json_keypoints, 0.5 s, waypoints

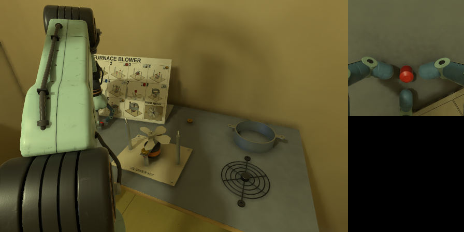R 455 421 13, 0 0 -100, 86 52 0, 36, tips 0 -26 133, 22 13 133, -22 13 133. Base. Camera -113 -190 526, 78 34 -53, 39 -92 0
{"arm": {"points": [455.4, 421.4, 132.6, 430.8, 407.0, 12.8, 478.8, 435.9, 12.5], "thumb": [0.0, -26.1, 133.1], "index": [22.4, 13.2, 132.9], "middle": [-22.4, 13.0, 133.0]}, "base": [0.0, 0.0, 0.000]}

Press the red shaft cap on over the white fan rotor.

{"arm": {"points": [456.2, 421.4, 121.0, 431.8, 407.2, 1.1, 479.8, 436.1, 1.0], "thumb": [0.0, -26.6, 133.0], "index": [22.3, 13.2, 133.0], "middle": [-22.3, 13.0, 133.1]}, "base": [0.1, 0.0, 0.000]}
